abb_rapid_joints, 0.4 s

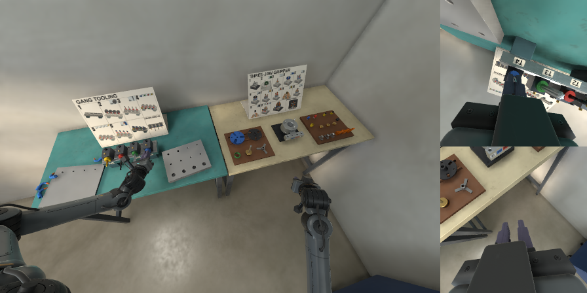R joints -3 12 -3 112 -2 -71 10, 528 -294 983, 60 -11 -79, -4 -99 11, 20. L joints 13 71 -69 101 44 -41 -96, 480 502 957, 84 37 -41, -47 87 -18, 5. Torso joints 558. Base. Head 15 60. Camera 224 17 1675, 49 13 -86, 26 -97 0
T_ROB_R: MoveAbsJ [-2.9,11.7,-3.2,111.7,-1.7,-71.5,9.5], vmax, fine, tool0;
T_ROB_R: g_MoveTo 20.3;
T_ROB_L: MoveAbsJ [12.7,70.8,-69.1,101.1,44.2,-40.8,-95.5], vmax, fine, tool0;
T_ROB_L: g_MoveTo 4.7;
Set_torso [558.4];
Set_base [0.0,0.0,0.0];
Set_head [14.9,59.5];

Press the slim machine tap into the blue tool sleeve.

T_ROB_R: MoveAbsJ [-2.4,11.7,-3.3,111.3,-1.6,-71.4,9.6], vmax, fine, tool0;
T_ROB_L: MoveAbsJ [12.9,70.4,-68.9,100.0,44.9,-38.6,-95.4], vmax, fine, tool0;
T_ROB_L: g_MoveTo 0.0;
Set_base [0.1,0.0,0.0];
